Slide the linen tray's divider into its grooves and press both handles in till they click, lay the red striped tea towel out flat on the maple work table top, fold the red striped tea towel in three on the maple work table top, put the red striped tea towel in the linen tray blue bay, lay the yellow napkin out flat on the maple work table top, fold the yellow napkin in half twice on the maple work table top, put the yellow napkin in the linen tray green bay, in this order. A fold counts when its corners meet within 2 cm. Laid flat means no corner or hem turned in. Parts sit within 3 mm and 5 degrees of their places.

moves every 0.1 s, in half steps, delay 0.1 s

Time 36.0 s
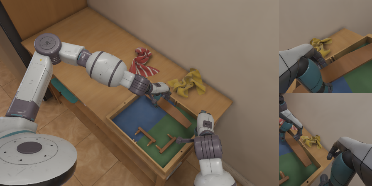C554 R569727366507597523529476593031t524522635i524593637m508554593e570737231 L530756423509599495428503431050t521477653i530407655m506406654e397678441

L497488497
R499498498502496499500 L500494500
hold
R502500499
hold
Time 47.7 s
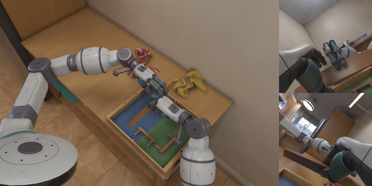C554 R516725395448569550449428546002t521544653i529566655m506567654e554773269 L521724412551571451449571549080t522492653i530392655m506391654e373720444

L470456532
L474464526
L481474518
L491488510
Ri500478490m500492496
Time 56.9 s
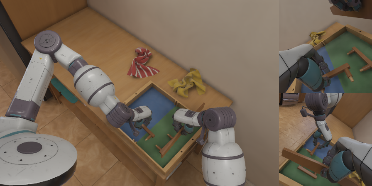C554 R548727365499600500427499569002t522544653i530565655m506568654e572734258 L505756387502600502432503427010t521459653i531430655m506428654e400673439

L480468525502518495500
L473458535504524494500
L467448541506530493500
L465448542507532491500e380508503
L468452543504532490500
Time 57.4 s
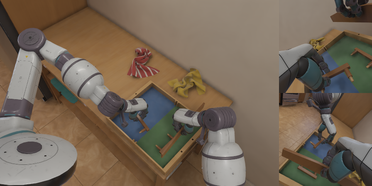C554 R548727365499600501427499569002t522544653i530565655m506568654e572734258 L499745396508600506418510444010t521459653i531430655m506428654e377671441

R498500501 L473458541503530490500
R496500506 L483466537502530488500t505477493
R489504511 L489476532499530487500
R480508521500502500500 L496486532499532486500
R470512532 L497490531496530484500
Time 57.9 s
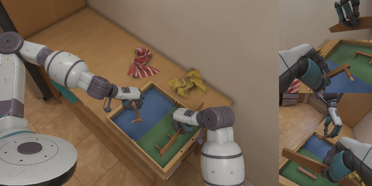C554 R546727366499600501428499569002t522544653i530565655m506568654e572735259 L495738404518598504408518466010t522459653i531429655m506428654e357675439

R461514537501504502500 L497492529496530484500e441536491
R458516541501504502500e496508532 L497492529496530484500
R458518541501504502500 L499492529496530484500
R460516540 L500490528496530484500
R460520540501504502500 L499492529496530484500
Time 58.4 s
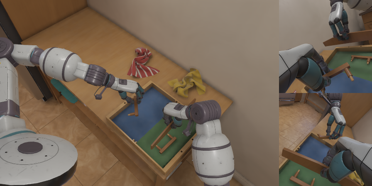C554 R537731376498600500430498571002t522544653i530565655m506568654e571737266 L495735411530595496405530490010t522459653i531429655m506428654e343682437

R461520542 L499490530496530484500
R461520542503504501500 L500492532496530484500
R460518540503504501500 L502492532496530484500
R464520534 L502494532497530486500
R471520529 L501492530499530486500
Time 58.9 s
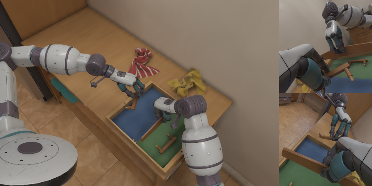C554 R526736387497600501432497573002t522544653i530565655m506568654e568741277 L496732418541590483411543516010t522459653i531429655m506428654e338691437

R478524522 L500492528498530484500
R484528515 L500492526496530484500
R487532512500502500500 L500492526496532484500
R487532512 L502490527496532484500
R487532512 L501492530497532486500
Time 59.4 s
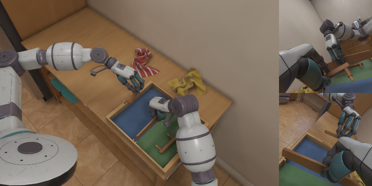C554 R521744391497600501433497574002t522544653i530565655m506568654e566745279 L496730425546583470425555536010t522459653i531429655m506428654e342703439

R489534511 L500492528497530486500
R489532511t506529489i499475487 L502492525499530486500
R491528510 L502492525499528486500
R492520507e497506499 L503494518498522490500
R495516504 L503498512498514494500
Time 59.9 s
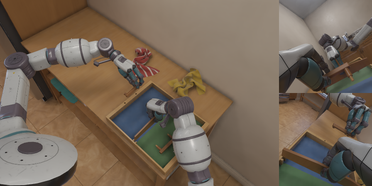C554 R519751394497600501433497574002t522544653i529565654m506568654e565748280 L496727431548577458442564551010t522459653i531429655m506428654e349709441

R496506501 L501500504
hold
hold
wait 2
R500502500
hold
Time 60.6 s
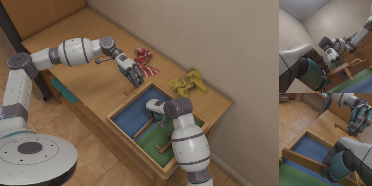C554 R518752394497600501433497574002t522544653i529565654m506568654e564749280 L496727431547576456445565552010t522459653i531429655m506428654e352710442

R500504500501500497500 Li498517493
R498504501
R497508499500500496500
R498510501
R500512500
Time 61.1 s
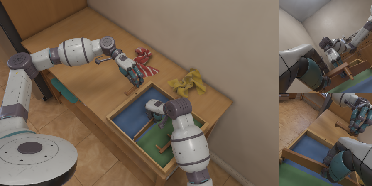C554 R518753394499600501433498574002t522544653i529565654m506568654e564749280 L496727431547576456445565552010t522459653i529429655m506429654e352710442

R500512500
R499512498
R500512500
R500512500
R500512500
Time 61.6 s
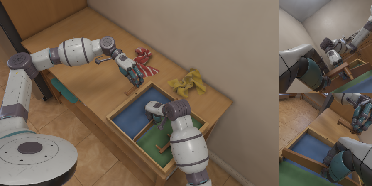C554 R518756394499600501433499574002t522544653i529565654m506568654e564751279 L496727431547576456445565552010t522459653i528429655m506429654e352710442

R498510501
R498508501
hold
hold
hold
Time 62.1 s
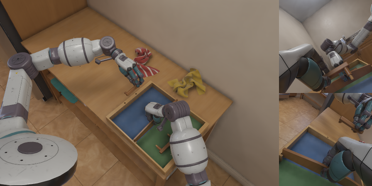C554 R518759394500600501433499574002t522544653i529565654m506567654e564752278 L496727431547576456444565552010t522459653i528429655m506429654e352710442

R500502500
R502506499
R502512499
R500514500
R500514500
R500512500
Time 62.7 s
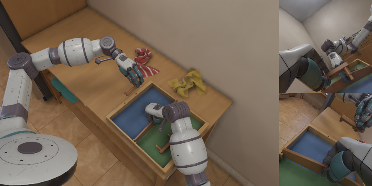C554 R518761394499600501433499574002t522544653i529565654m506567654e563753278 L496727431547576456444565552010t522459653i528429655m506429654e352710442

R500512500 Lt503477492
R500514500
R502514499
R501514497
R500510500
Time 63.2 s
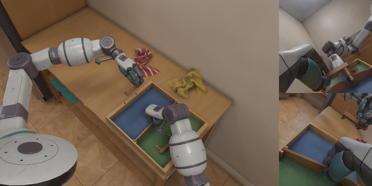C554 R518764394500600501433499574002t522544653i529565654m506567654e563755277 L496727431547576456444565552010t521459653i528429655m506429654e352710442

R500512500
hold
Rm500493497
hold
L501500502
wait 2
R500508500
R500506500
R500500500
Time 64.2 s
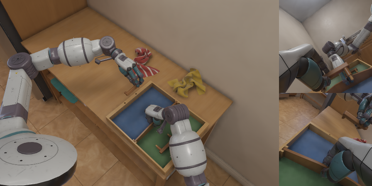C554 R518764394500600502433499574002t521544653i529565654m506567654e563755277 L496727431547576456445565552010t521459653i528429655m506429654e352710442

R499498498
R500496500
hold
R500496500
hold
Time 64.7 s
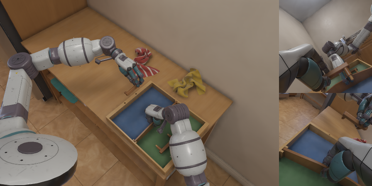C554 R518764394500600501433499574002t522543653i529565654m506567654e563755277 L496727431547576456445565552010t521459653i528429655m506429654e352710442

hold
R500502500
R500504500
R500508500
R500510500
R500514500
R502518499
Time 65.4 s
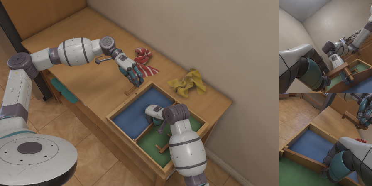C554 R518764394500600502433498574002t522543653i529565654m506567654e563755277 L496727431547576456445565552010t521459653i528429655m506429654e352710442

R502520499
R500522500
Rt504532487i500481491m501492495
Lt502477492i501518493m500505498
R502522499
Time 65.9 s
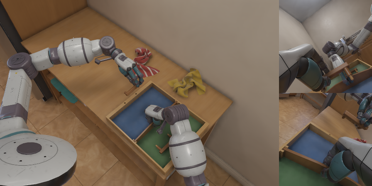C554 R518765394500600502433498574002t520544653i525565654m506567653e563755276 L496727431547576456445565552010t521459653i529429655m506429654e352710442

hold
hold
R503518501t502516495i503489496m500496498 Lt503477492i499516493m500507497
R503516501t500499500i500499500m500499500
R503514503i499500500m500501500
R501512502i498501500
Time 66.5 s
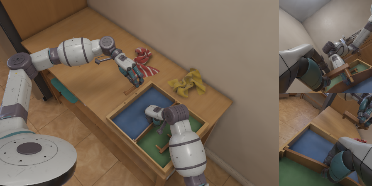C554 R518765394500600502433499574004t519543653i526566655m506568654e562756276 L496727431547576456445565552010t521459653i531430655m505428654e352710442

R501502502t500500499m500501500
R500496500i500501500m500501500
R500494500t500496500i500505499m500505500
R500494500t501493500i501514500m500510500
R500494500t502490500i503517499m500512500
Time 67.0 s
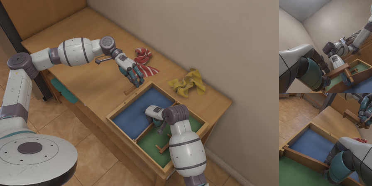C554 R518766394500600501433499574008t519541653i525568654m506570654e562755276 L496727431547576456445565552010t521459653i531430655m505428654e352710442

Rt502490500i503515500m500513501
Rt501491500i503509500m500510501
Rt500496501i502505501
Rt500498500
Lt504477492i498516494
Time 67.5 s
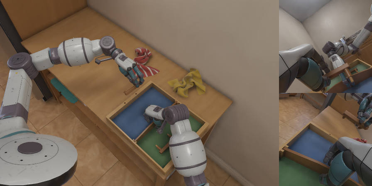C554 R518765394500600501433499574039t521528653i529588654m506587655e563755276 L496727431547576456445565552010t521459653i531430655m505428654e352710442

Ri501500500
R498494501
R497488499
R500474500
R500462500e508476510
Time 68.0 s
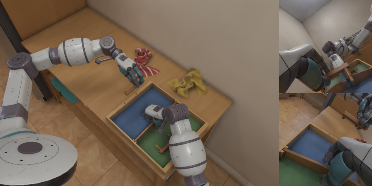C554 R518764394500600501433499574040t521528653i530588655m506588655e563755277 L496727431547576456444565552010t521459653i530429655m505428654e352710442

R499448503501500502500
R497442503503500503500
R495438504507498508500
R490434506514496514500
R486430508518496519500
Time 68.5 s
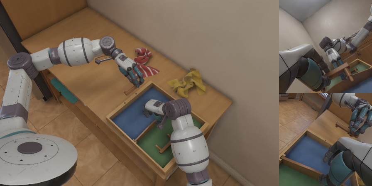C554 R517751395497600504432495574040t521528653i530588655m506588655e564750280 L496727432547576456445565552010t521459653i530429655m505428654e352710442

R484428509520498522500
R484426513522496523500
R484428513523496525500
R483430516525496524500
R482428514523496525500e490518508
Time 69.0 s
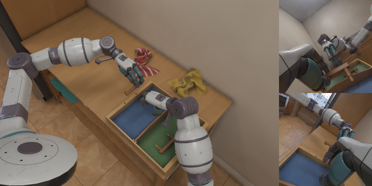C554 R513733398479596521433470568040t521528653i530588655m506588655e563752281 L496727431547576456445565552010t521459653i530429655m505428654e352710442

R480430514523496525500
R481434516525496524500
R476450520525498524500
R473468524523498525500
R470484527523500525500
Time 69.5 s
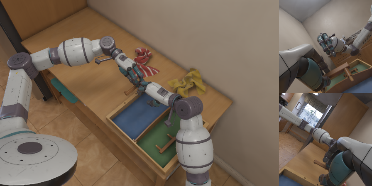C554 R507715403460583539440444557040t521528653i530588655m506588655e559757285 L496727431547576456445565552010t521459653i530429655m505428654e352710442

R470496527523500525500
R471500525520500522500
R478502520515500516500
R487500512510500509500
hold
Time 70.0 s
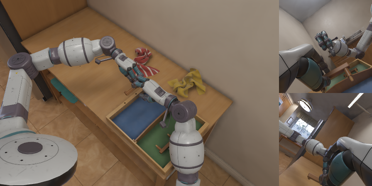C554 R499712410445566552453425545040t521528653i530588655m506588655e549772289 L496727432547576456444565552010t521459653i530429655m505428654e352710442

hold
hold
R495510504
R488522509t501504500i500497500m500498500
R481534512502500499500t500501500i500499500
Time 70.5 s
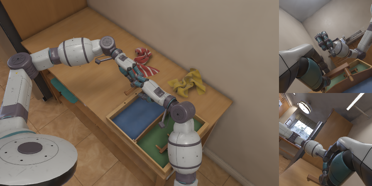C554 R498714411444564553453423544039t521528653i530588655m506588655e548773289 L496727431547576456444565552010t521459653i530429655m505428654e352710442

R477540513t500502500i500498500
R478540515504500499500t501508499i500495499m500497499
R481538516t500500501i500499500m499500500
R483532516t500499500
R484524515
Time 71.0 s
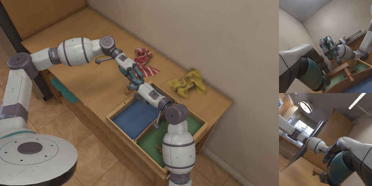C554 R493723414445564554453423543033t522532653i530585654m506586654e543779289 L496727431547576456444565552010t521459653i530429655m505428654e352710442

R486520514t500498500m500501500
R486516514i500501500
R486516514e494502507
R486516514
R489514511
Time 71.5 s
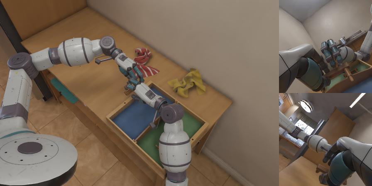C554 R490728418445564554453423543036t521530653i530586654m505587654e541781291 L496727432547576456445565552010t521459653i530429655m505428654e352710442

R490510508
hold
hold
hold
R502498499t500503500i500497500m500497500
R501498497t500505500i500495500m500495500
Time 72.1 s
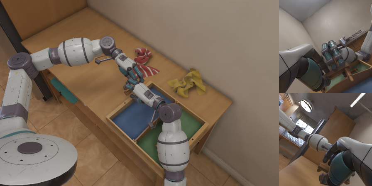C554 R488729419445564554453423543036t521530653i530586654m505587654e540781291 L496727431547576456445565552010t521459653i530429655m505428654e352710442

R503496497
R503496497t500507499i500496499m500498499
Rt500499500i500499500m500499500
Rt500502500i500498500m500499500
Rt501507498i500495499m500497499
Rt500501500i500499500m501500500
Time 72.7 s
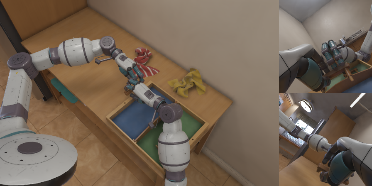C554 R489728418445564554453423543026t521535653i530581654m506582654e541781291 L496727431547576456445565552010t521459653i530429655m505428654e352710442

Rt500498500i500502500m500501500
Rt499498501i500500501m500498501
Rt499502501i500497501m500496501
hold
Rt500504500i500495500m500495500
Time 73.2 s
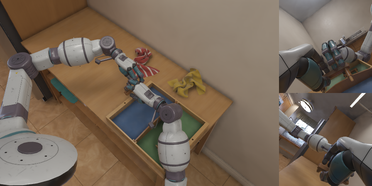C554 R489728418445564554453423543020t521538653i530578655m506578655e541781291 L496727431547576456444565552010t521459653i530429655m505428654e352710442

Rt500505500i500494500m500494500
Rt500505500i500494500m500494500
Rt500499500i500499500m500498500
Rt501511497i500492497m500497498 Lt505477492m501508496
Rt503523492i499486494m500493496
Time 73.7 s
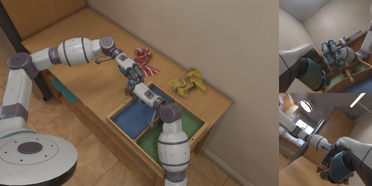C554 R489728418445564554453423543013t521540654i530573656m506573656e541781291 L496727431547576456445565552010t521459653i530429655m505428654e352710442

Rt504532488i499481492m500490495
hold
Ri499480492
hold
Rt504530488m501490495
hold
Lt503483495i499513496m500505498
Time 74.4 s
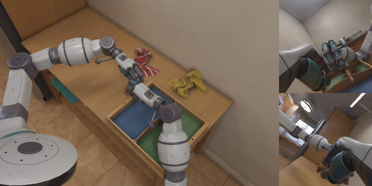C554 R489728418445564554453423543010t521542653i528572655m505573654e540781291 L496727432547576456445565552010t521459653i529429655m506428654e352710442

Lt501494498i500504498m500502499
Lt500501500i500499500m500499500
hold
Li500499500m500499500
Lt501500500i500499500m500499500
Lt501502500i500497500m500497500
Lt501507500i500492500m500493500
Lt500510500i500488499m500490500
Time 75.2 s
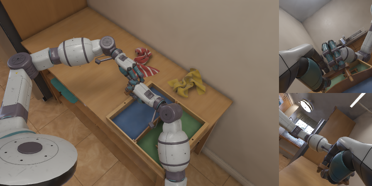C554 R489728419445564554453423543010t521542653i528572655m505573654e540781291 L496727431547576456445565552017t521462653i530426655m506424654e352710442

Lt500511500i500487499m500489500
Lt500506500m500492500
Lt500502500i500496500
hold
hold
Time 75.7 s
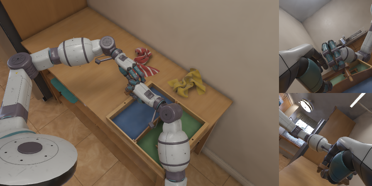C554 R489728418445564554453423543010t521542653i528572655m505573654e541781291 L496727431547576456444565552040t521473653i530412654m505412654e352710442

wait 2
L495492504
L490484508
L483474516e493498499
Rt503530488m501490496 L478468520
L475466523501500502500
L474468526503502503500
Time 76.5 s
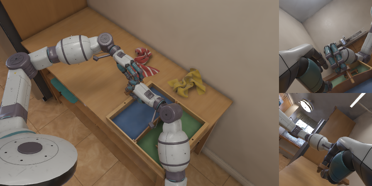C554 R489728418445564554453423543010t521542653i528572655m505573654e540781291 L493721435547576456444565552040t521473653i530412654m505412654e350708441

L465484538507502506500
L454496551511500511500
L445504561512500514500
L441506567515500516500
L440508569516502517500
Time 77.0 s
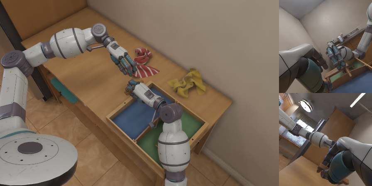C554 R489728419445564554453423543010t520542653i528572655m506573654e540781291 L483719445542582461441557557040t521473653i530412654m505412654e347704441

L441508567516500517500
L451508556512500514500e495490498
L464506540511500511500
L480502521
L494500507
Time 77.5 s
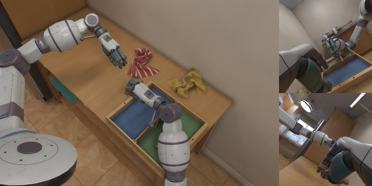C554 R489728418445564554453423543010t520542653i528572655m506573654e540781291 L470721460532590470435544562040t521473653i530412654m505412654e345701440

hold
L502502499501500502500
hold
R498500501499500498500 L500500500
R497502503496500495500
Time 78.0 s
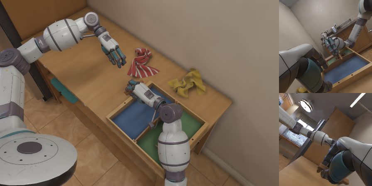C554 R489728418445564554453423543010t520542653i528572655m506573654e540781291 L469721461530591471434542563040t521473653i530412654m505412654e345701440

R494504507489500489500
R491508510482500481500
R488510513478500477500
R488510513475500476500
R486512514474500474500
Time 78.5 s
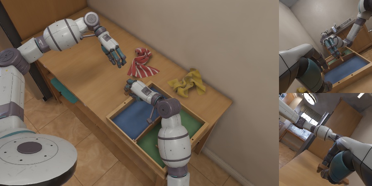C554 R487731420454577545443436552010t520542653i528572655m506573654e547769296 L469721461530591471434542563040t521473653i530412654m505412654e345700440

R486514514474500474500
R484514515474500474500
R484514515474500474500
R485512517474500474500
R487514516474500474500
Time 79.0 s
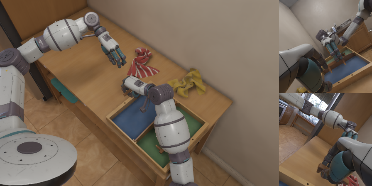C554 R484735423473593525432463563010t520542653i528572655m506573655e551753308 L469721461530591471434542563040t521473653i530412654m505412654e345700440

R487514516474500474500
R487516516474502474500
R487516516478502477500
R487520512484500483500
R493526509491500488500e496480521
